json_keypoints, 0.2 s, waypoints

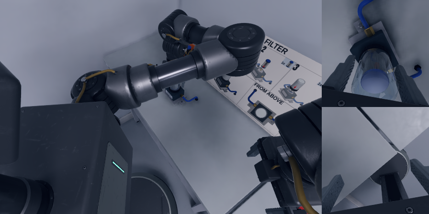R 455 43 1109, 0 0 -100, 0 -100 0, 110. L 299 505 933, 0 -1 -100, 98 -19 0, 65. Base. Camera 248 -18 1524, -3 56 -83, 100 -4 -6
{"right": {"points": [454.6, 42.7, 1229.4, 454.6, 107.7, 1109.4, 454.6, -22.3, 1109.5]}, "left": {"points": [299.3, 506.4, 1052.8, 341.3, 496.7, 933.0, 257.7, 512.6, 932.6]}, "base": [0.0, 0.0, 0.000]}

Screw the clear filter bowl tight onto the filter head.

{"left": {"points": [299.4, 506.0, 1053.0, 337.9, 496.7, 933.1, 261.3, 512.0, 932.9]}, "base": [0.0, 0.0, -0.001]}
